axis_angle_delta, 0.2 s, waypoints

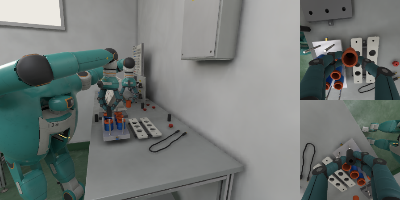R 398 74 187, -4 -1 -100, -99 -16 4, 15, tips 0 -16 145, 12 16 146, -12 15 147. L 335 341 161, -2 -1 -100, 82 57 -2, 34, tips 0 26 146, 12 -25 147, -12 -24 146. Base. Camera 873 -506 390, -41 89 -22, 91 42 2

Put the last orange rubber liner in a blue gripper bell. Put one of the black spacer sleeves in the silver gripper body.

right position: 0.0 0.0 0.0; gripper: 0.0; thumb: 0.0 1.1 -0.4; index: 0.0 -0.9 -0.3; middle: 0.0 -0.9 -0.3
left position: -0.6 -5.1 0.7; rotation: -0.10 0.03 -0.99 7.6; gripper: 1.8; thumb: 0.0 -0.5 -0.1; index: 0.0 0.4 -0.1; middle: 0.0 0.3 -0.1
base: 0.0 0.0 0.0
